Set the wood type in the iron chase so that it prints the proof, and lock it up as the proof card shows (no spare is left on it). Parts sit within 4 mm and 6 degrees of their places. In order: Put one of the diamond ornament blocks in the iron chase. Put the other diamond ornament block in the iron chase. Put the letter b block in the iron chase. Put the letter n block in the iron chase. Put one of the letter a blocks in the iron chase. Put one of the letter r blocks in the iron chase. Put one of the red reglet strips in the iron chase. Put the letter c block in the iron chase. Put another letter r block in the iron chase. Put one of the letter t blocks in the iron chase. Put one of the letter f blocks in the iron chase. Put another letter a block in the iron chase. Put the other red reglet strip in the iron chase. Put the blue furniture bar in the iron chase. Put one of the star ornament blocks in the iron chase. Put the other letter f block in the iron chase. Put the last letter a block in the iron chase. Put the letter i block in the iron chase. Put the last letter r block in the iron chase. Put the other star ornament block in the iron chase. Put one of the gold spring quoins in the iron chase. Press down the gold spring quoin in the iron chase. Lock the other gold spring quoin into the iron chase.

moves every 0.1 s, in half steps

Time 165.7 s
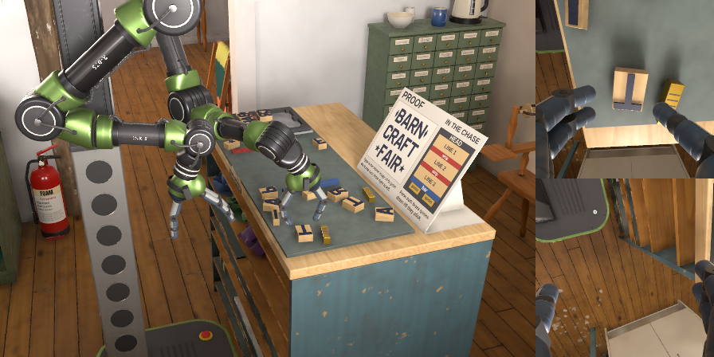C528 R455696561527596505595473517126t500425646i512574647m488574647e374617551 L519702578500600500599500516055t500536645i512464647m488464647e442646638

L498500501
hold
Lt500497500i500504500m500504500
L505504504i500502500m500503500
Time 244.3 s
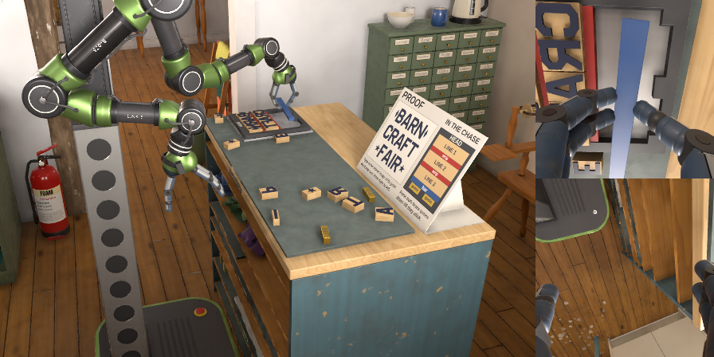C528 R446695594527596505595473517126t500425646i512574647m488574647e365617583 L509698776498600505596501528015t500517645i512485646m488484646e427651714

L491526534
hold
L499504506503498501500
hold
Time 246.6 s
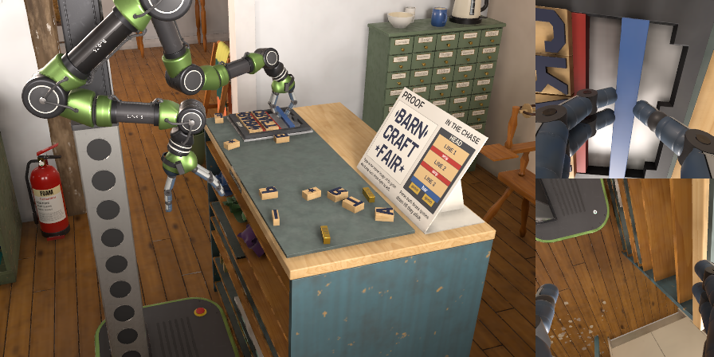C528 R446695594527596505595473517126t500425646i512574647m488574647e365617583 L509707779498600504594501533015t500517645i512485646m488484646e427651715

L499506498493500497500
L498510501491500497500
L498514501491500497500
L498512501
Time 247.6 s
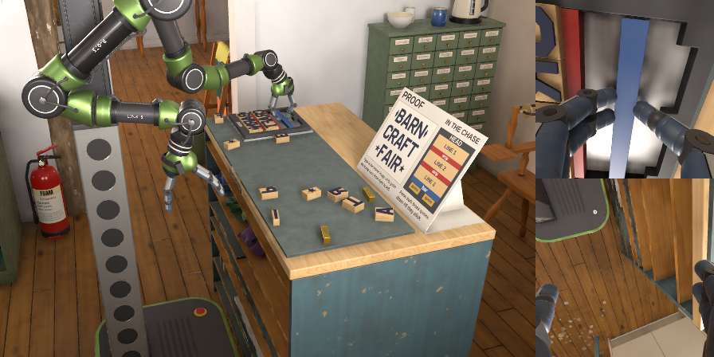C528 R446695594527596505595473517126t500425646i512574647m488574647e365617583 L509710779500600498594501533015t500517645i512485646m488484646e428650717

L499488498t500499500i500501500m500501500
L499470498t500501500i500499500m500499500
L502454499502500499500t500503500i500497500m500497500
L508460495505500489500t500503500i500496500m500496500
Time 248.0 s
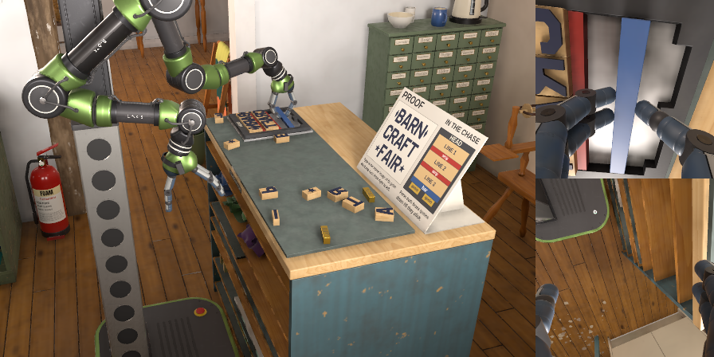C528 R446695594527596505595473517126t500425646i512574647m488574647e365617583 L509707779500600498594501533019t500519646i512483647m488483647e428650717

L518478491510502479500t500508500i500492500m500492500
L523496485512502471500t500515500i500484500m500485500
L524502486515502468500t500520500i500479500m500480500
L517510489511500473500
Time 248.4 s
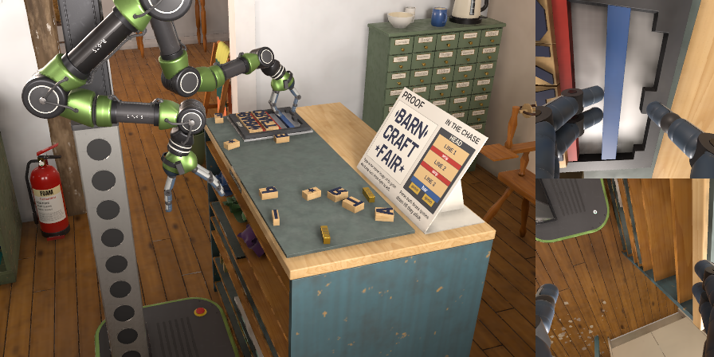C528 R446695594527596505595473517126t500425646i512574647m488574647e365617583 L513704777514599505594485532048t500533646i512468647m488469647e423652712

L507518493508500480500
L504520495
L506516498m500498500
L512508504
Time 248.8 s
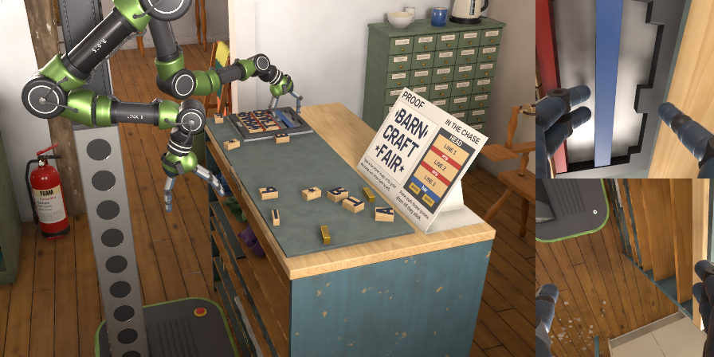C528 R446695594527596505595473517126t500425646i512574647m488574647e365617583 L514707777522597508592477531065t500541646i512459647m488460647e421653710

L519502507
L522500507
L524498508
L524500508
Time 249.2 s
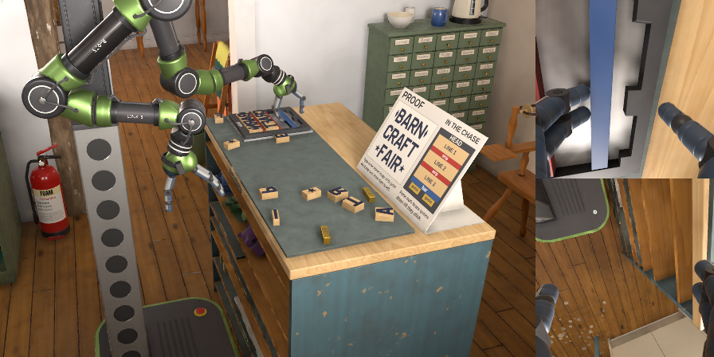C528 R446695594527596505595473517126t500425646i512574647m488574647e365617583 L518708778522597508592476531066t500542646i512459647m488459647e424652712

L524500508
L520500506
L515498505
hold
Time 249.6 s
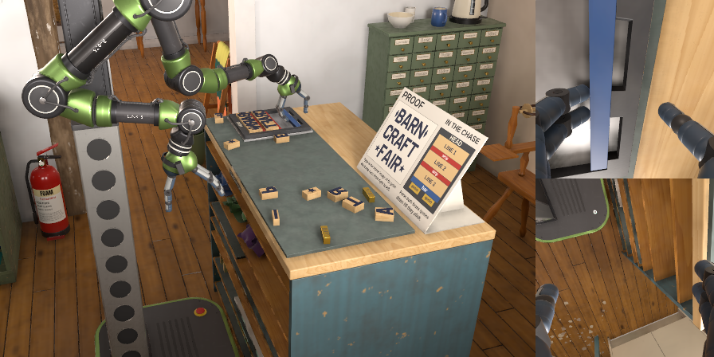C528 R446695594527596505595473517126t500425646i512574647m488574647e365617583 L521708779522597508592477531066t500542646i512458647m488459647e427651714

hold
hold
L493498497i500502500m500502500
L487498494501500497500
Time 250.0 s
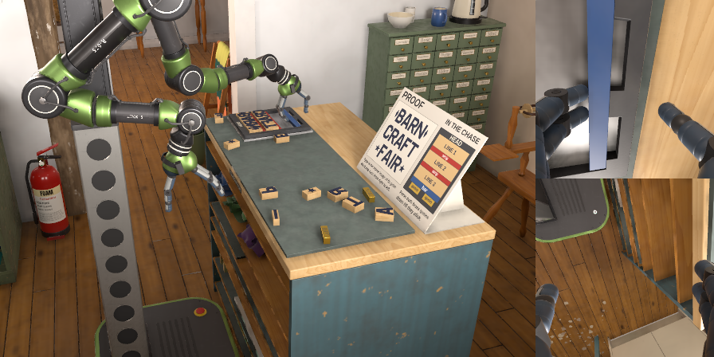C528 R446695594527596505595473517126t500425646i512574647m488574647e365617583 L521708779522597508592476531067t500542646i512458647m488458647e427651714

L486492493
L488482493
L492464496
L497452495
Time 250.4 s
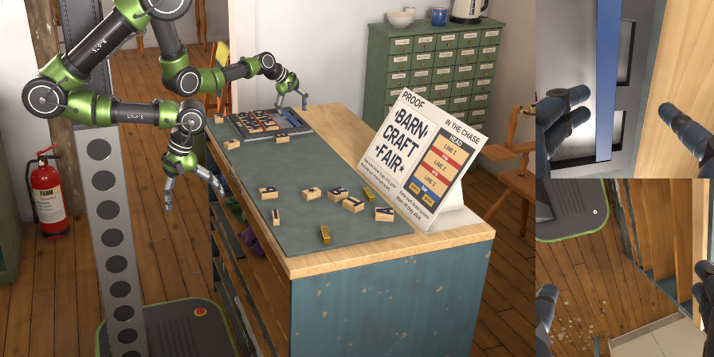C528 R446695594527596505595473517126t500425646i512574647m488574647e365617583 L520704779523597508592475531066t500542646i512459647m488459647e425652713

L500452488501504502500
L499460477501506502500
L501468454502512503500
L503470431502518506500
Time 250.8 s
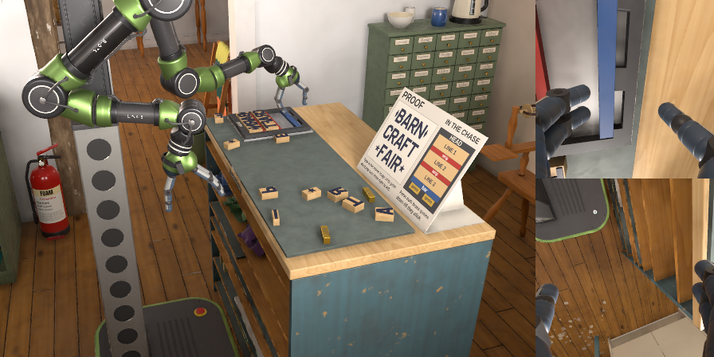C528 R446695594527596505595473517126t500425646i512574647m488574647e365617583 L520698774523597508593476527066t500542646i512459647m488459647e423652711

L503472400503526508500
L503474374505532508500
L502480357505538508500
L501484353504540509500
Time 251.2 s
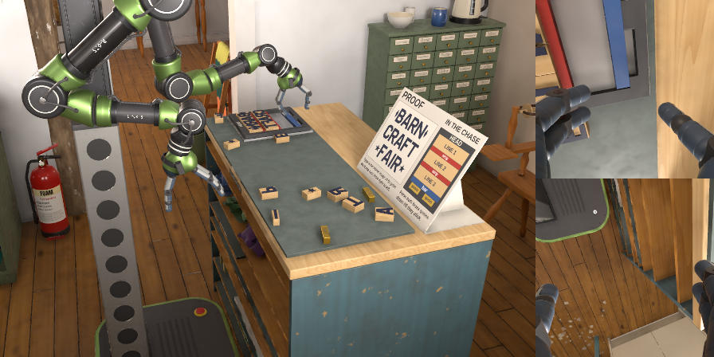C528 R446695594527596505595473517126t500425646i512574647m488574647e365617583 L520694756520598508597480511066t500542646i512459647m488459647e419654705

L501492353504540509500
L501496353504538509500
L503500352503538508500
L503500352501540509500
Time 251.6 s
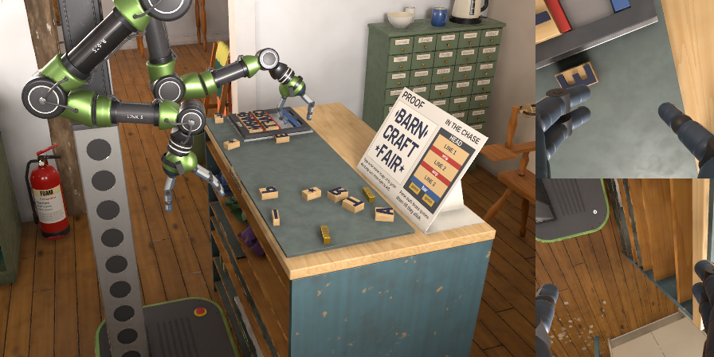C528 R446695593527596505595473517126t500425646i512574647m488574647e365617583 L521693728515599506598486485066t500542646i512459647m488459647e414654701

L503500352501540509500
L503500352501540509500
L503500352501540509500
L503500352501540509500
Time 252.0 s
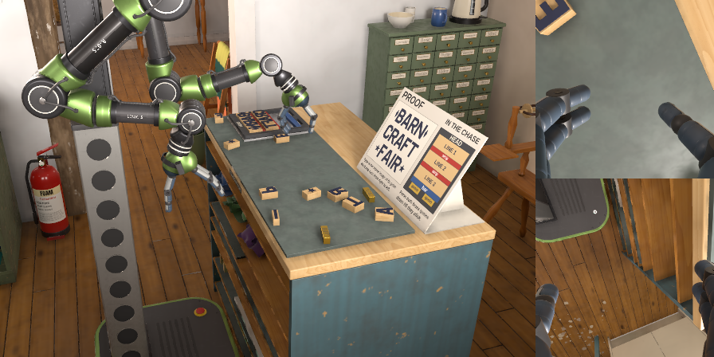C528 R446695593527596505595473517126t500425646i512574647m488574647e365617583 L521693703511599505592492462066t500542646i512459647m488459647e414654699

L503502352498540508500
L501502353498540508500
L503502352498540508500
L503500352498540508500
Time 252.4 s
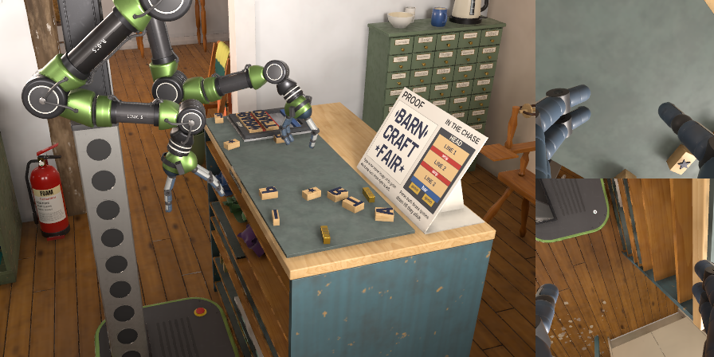C528 R446695593527596505595473517126t500425646i512574647m488574647e365617583 L521693681508600504583496444066t500542646i512459647m488459647e418654697

L503502352498540508500
L501504353498540508500
L503510352497540507500
L503516355497538507500
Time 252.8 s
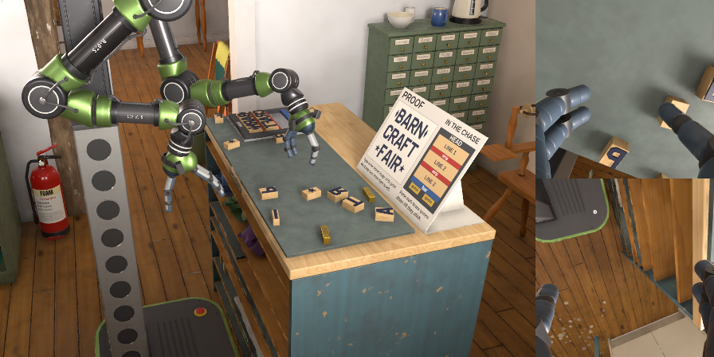C528 R446696593527596505595473517126t500425646i512574647m488574647e365617583 L522695652503600502565500424066t500542646i512459647m488459647e427652692

L504522371497534507500
L502524394496528505500
L500526423498520504500
L499526451497514502500
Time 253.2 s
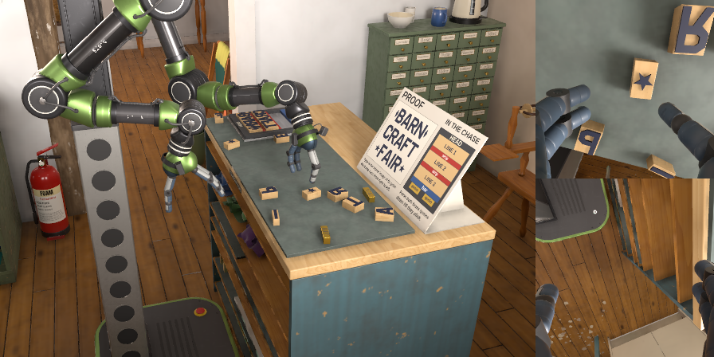C528 R447696593527596505595473517126t500425646i512574647m488574647e365617583 L522699635500600501553501415066t500542646i512459647m488459647e434650686

L498518475
L499510491
hold
hold
hold
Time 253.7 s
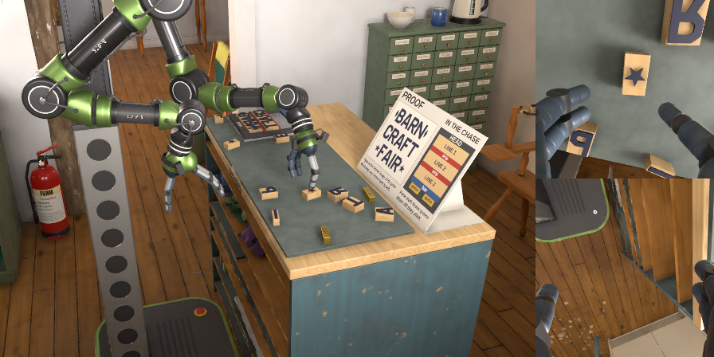C528 R446696593527596505595473517126t500425646i512574647m488574647e365617583 L522701632500600500551500414066t500542646i512459647m488459647e436649685

hold
hold
L498500504
hold
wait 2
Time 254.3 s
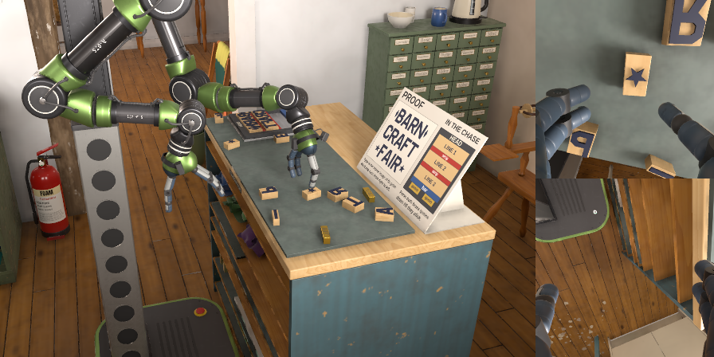C528 R446696593527596505595473517126t500425646i512574647m488574647e365617583 L522701633500600500551500414066t500542646i512459647m488459647e435649685

hold
L523504502500498500500t500492500i500508500m500508500
L544508502502496499500t500488500i500512500m500512500
L544518502t500488500i500512500m500512500
L526526502t500497499i500503499m500503499
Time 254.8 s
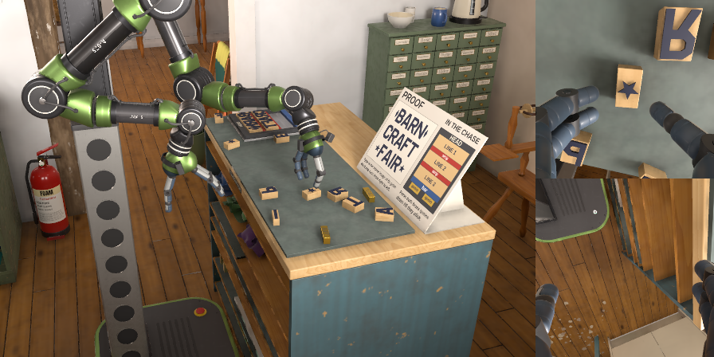C528 R446696593527596505595473517126t500425646i512574647m488574647e365617583 L527702633500600501552501415045t500531646i512469647m488469647e440647683

L510534501t500492498i500506499m500506499
L500536500t500498500i500502500m500502500
L497532499t500493499i500505499m500505499
L496524501t500501500i500499500m500499500
